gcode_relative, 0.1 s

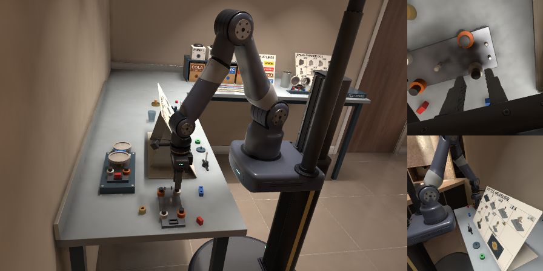R 408 113 65, 0 0 -100, 0 -100 0, 32. Base. Camera 554 989 676, -22 -88 -43, -98 19 11

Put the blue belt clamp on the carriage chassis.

G91 G1 X-1.4 Y-0.3 Z0.0 A0.0 B0.0 C-1.0 S31.9
